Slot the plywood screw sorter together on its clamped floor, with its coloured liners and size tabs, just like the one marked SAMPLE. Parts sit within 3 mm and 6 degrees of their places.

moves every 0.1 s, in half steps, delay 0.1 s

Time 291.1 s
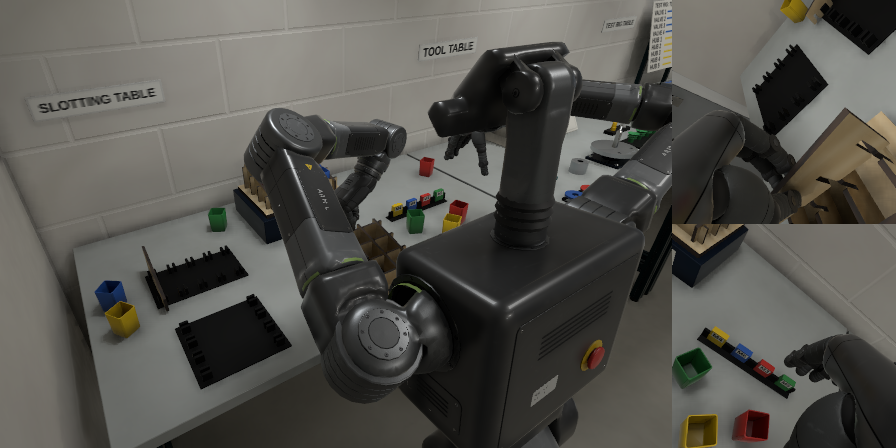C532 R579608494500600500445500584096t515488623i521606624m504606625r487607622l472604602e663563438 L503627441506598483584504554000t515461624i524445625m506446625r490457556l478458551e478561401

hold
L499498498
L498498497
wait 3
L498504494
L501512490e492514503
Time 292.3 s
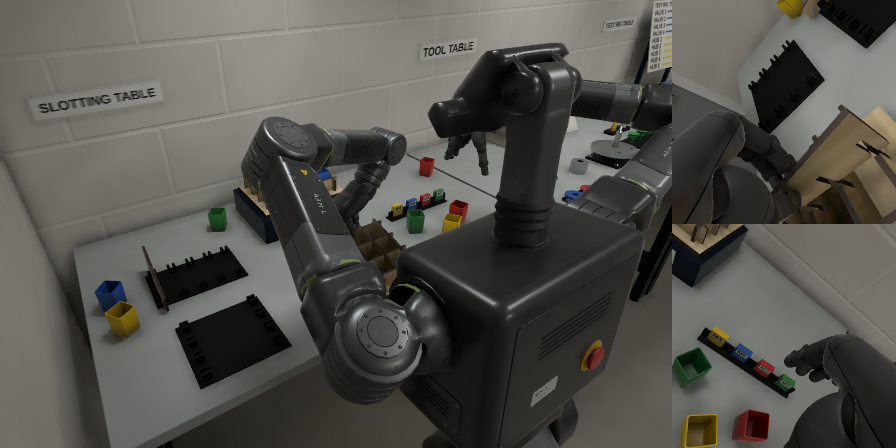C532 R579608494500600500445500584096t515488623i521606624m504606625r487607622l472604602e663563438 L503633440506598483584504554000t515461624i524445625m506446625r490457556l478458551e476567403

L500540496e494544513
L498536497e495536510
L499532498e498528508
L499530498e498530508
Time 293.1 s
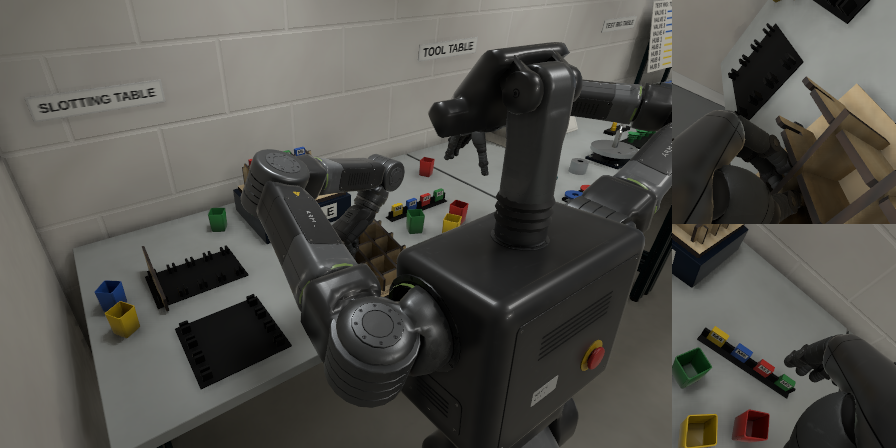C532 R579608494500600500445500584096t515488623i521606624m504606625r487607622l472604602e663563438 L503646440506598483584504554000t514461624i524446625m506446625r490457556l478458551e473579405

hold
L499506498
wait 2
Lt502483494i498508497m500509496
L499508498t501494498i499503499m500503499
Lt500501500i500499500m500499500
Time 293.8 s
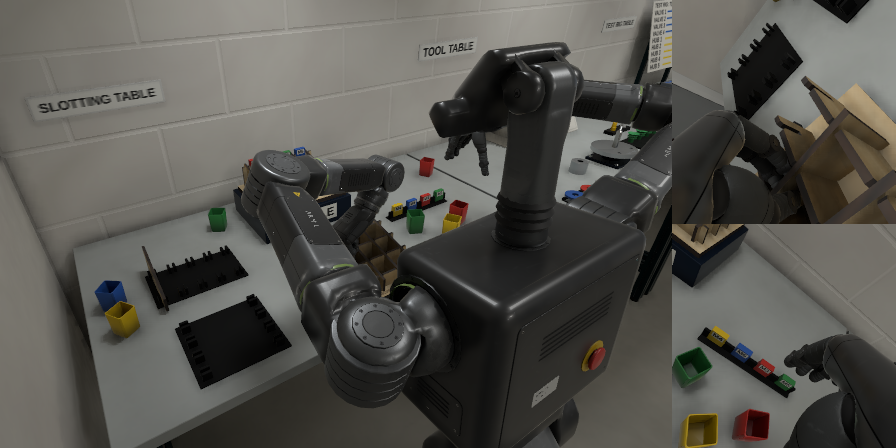C532 R579608494500600500445500584096t515488623i521606624m504606625r487607622l472604602e663563438 L503646440506598483584504554001t514461624i523446625m506446625r490457556l478458551e473579405

Lt500501500i500499500
L501502497t500501500i500498500m500498500
Lt500502500i500498500m500498500
Lt500504500i500495500m500495500r500501501l500501501
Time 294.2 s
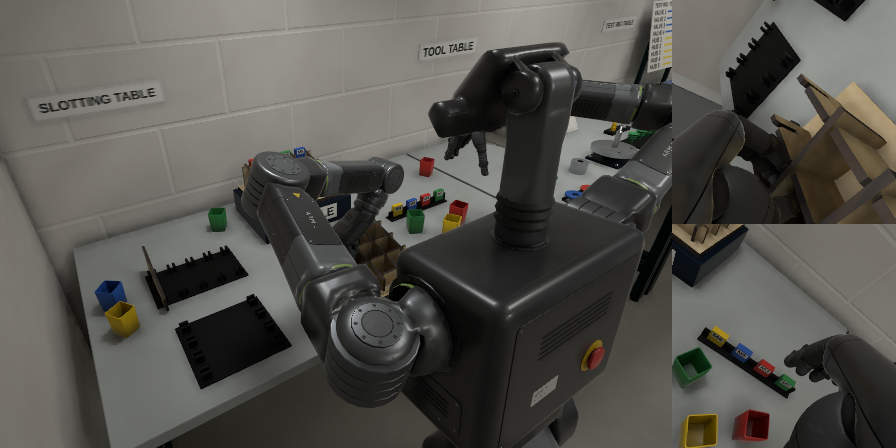C532 R579608494500600500445500584096t515488623i521606624m504606625r487607622l472604602e663563438 L503647440506598483584504554005t514464624i523443625m506443626r490457556l478458551e473580405

Lt501504500r500500503l500501504
Lr500501504l500501503
Lr500501503l501502503
L498494497r500503504l501502503
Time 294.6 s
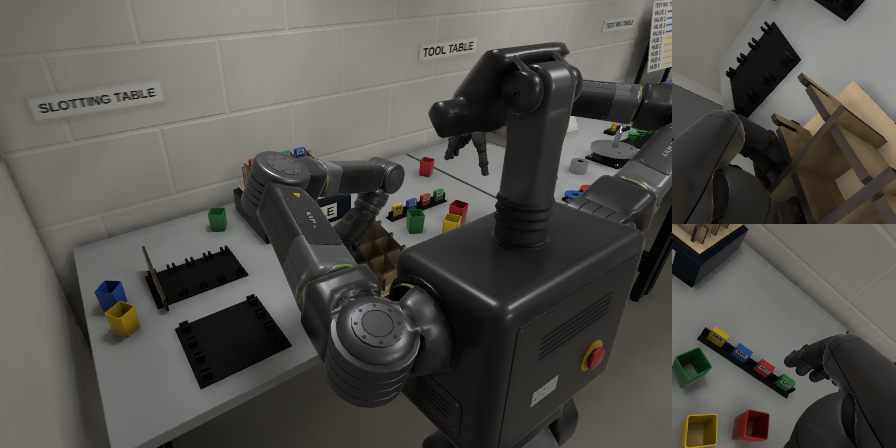C532 R579608494500600500446500584096t515488623i521606624m504606625r487607622l472604602e663563438 L503647440506598483584504554013t515468624i523439625m506439626r490458560l478460555e474580405

L498474497r500502504l501501503
L498452497r500502503e508460495
L493430497r500500502l500500502e512436490
L483422496r500500502e508426478
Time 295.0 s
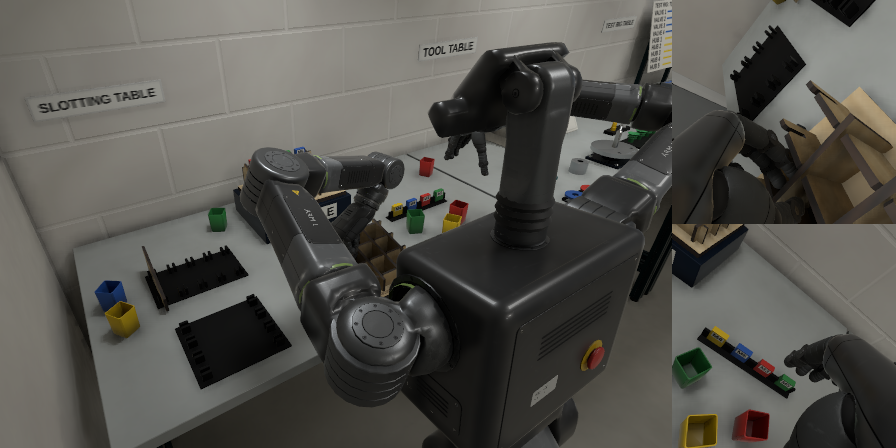C532 R579608494500600500445500584096t515488623i521606624m504606625r487607622l472604602e663563438 L502641440506598483584504554014t515468624i523439625m506439626r490461564l479461558e474573404

L452438495e490436470
L417464494e481440463
L395484492r500499501e467452457
L387496492e458476461
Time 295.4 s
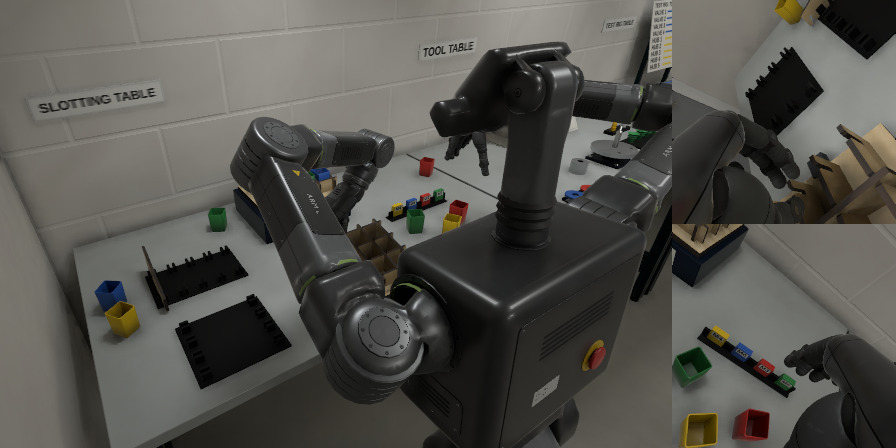C532 R579608494500600500445500584096t515488623i521606624m504606625r487607622l472604602e663563438 L491631439506598483584504554014t515468624i523439625m506439626r490460565l478462559e470560396

L386500493502500499500e450494463
L386502493
L387502492
L386502490500500500500
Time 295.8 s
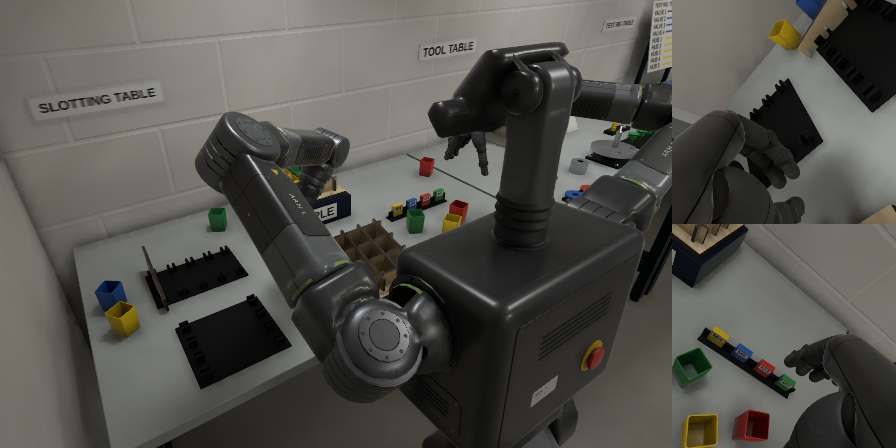C532 R579608494500600500445500584096t515488623i521606624m504606625r487607622l472604602e663563438 L468631438507598484584503554014t515468624i523439625m506439626r490460566l478462559e460560389

L386504490502500499500
L385504491e464510471
L387502492e472510475
L386502493e470520476
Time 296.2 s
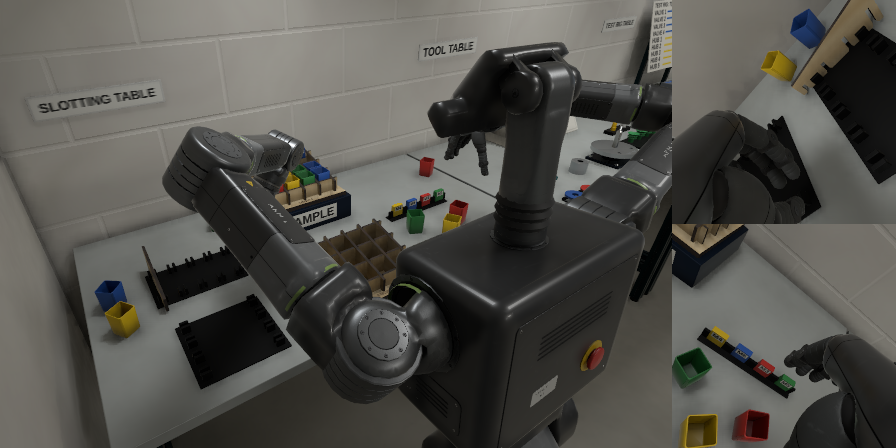C532 R579608494500600500446500584096t515488623i521606624m504606625r487607622l472604602e663564438 L445632437508598484584502554014t515468624i523439625m506439626r490460566l478462559e452563383

L386504493502500499500
L387502492
L386504490
L386506490
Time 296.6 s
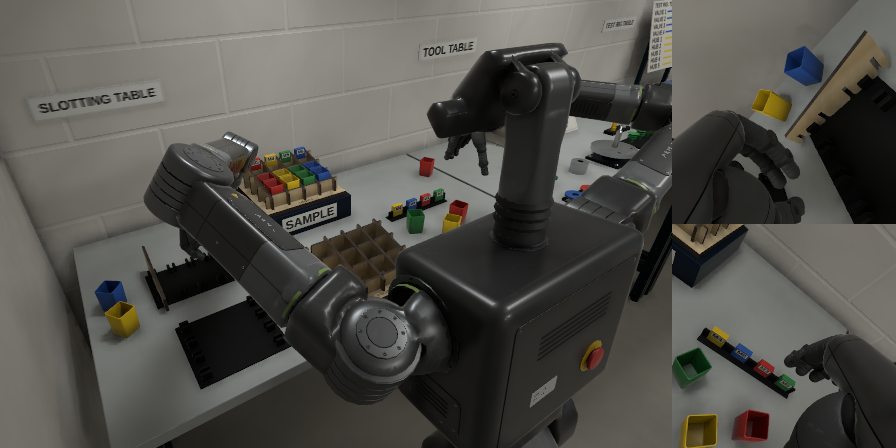C532 R579608494500600500446500584096t515488623i521606624m504606625r487607622l472604602e663564438 L422633435509598484584501554014t515468624i523439625m506439626r490460566l478462559e447569380

L390508492
L400512493503500501500
L423518495
L450522497
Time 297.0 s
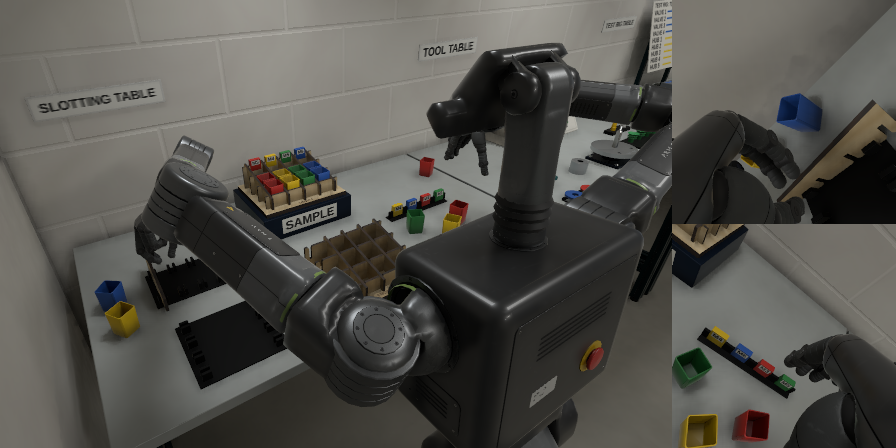C532 R579608494500600500446500584096t515488623i521606624m504606625r487607622l472604602e663564438 L400635434510598485584500554014t515468624i523439625m506439626r490460566l478462559e445577382

L478514500
L494504499
hold
hold
